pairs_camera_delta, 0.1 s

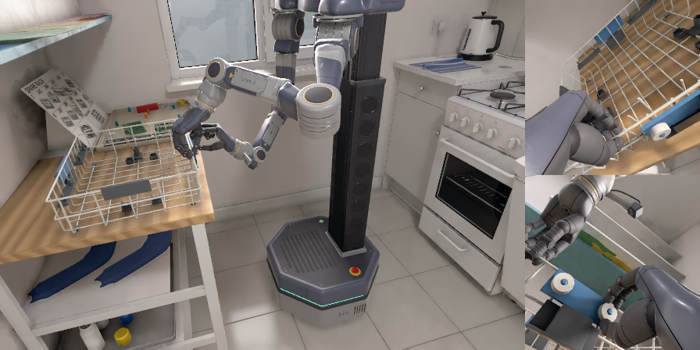R -223 -113 1061, -95 21 -24, -6 -86 -50, 19, tips 14 30 124, 24 63 125, 7 64 125, -10 43 56, -22 42 51. L -206 -68 927, 6 87 50, 95 -20 24, 0, tips 16 -39 124, 21 -54 126, 4 -54 126, -12 -55 122, -27 -49 109. Base. Camera 1328, -6 -86 -50

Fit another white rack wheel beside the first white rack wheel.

R: position x=-7 y=+2 z=-1 rotation rx=+0.0 ry=+0.1 rz=+0.0 grip=-15 thumb thumb_x=+3 thumb_y=+21 thumb_z=-7 index index_x=-2 index_y=-12 index_z=-4 middle middle_x=+0 middle_y=-10 middle_z=-4 ring ring_x=+0 ring_y=+0 ring_z=+0 little little_x=+0 little_y=+0 little_z=+0 | L: position x=+1 y=-1 z=+0 rotation rx=+0.0 ry=+0.0 rz=-0.1 thumb thumb_x=+1 thumb_y=-13 thumb_z=-5 index index_x=-1 index_y=+10 index_z=-4 middle middle_x=+1 middle_y=+9 middle_z=-5 ring ring_x=+0 ring_y=+2 ring_z=-1 little little_x=+0 little_y=+0 little_z=+0 | base forward=+0 left=+0 turn_left=+0.0
